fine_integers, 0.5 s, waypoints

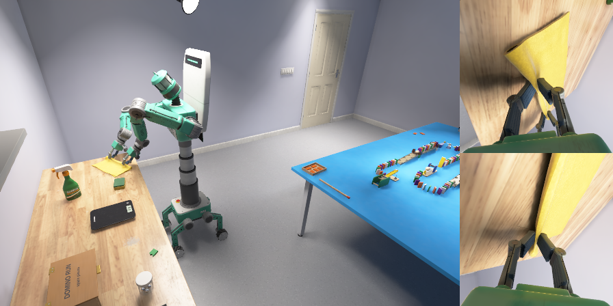R 560 -123 190, 65 11 -75, 68 37 64, 5. L 479 25 191, 70 -5 -71, 68 36 64, 5. Base. Camera 549 1779 1103, -42 -78 -46, -88 47 0
55960,-12332,19000,13803,21291,6469,507,47950,2483,19116,13909,19907,5118,485,0,0,0

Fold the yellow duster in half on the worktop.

56074,-12201,19032,13766,21208,6579,0,47992,2706,19063,13905,19887,5159,0,1,-6,4
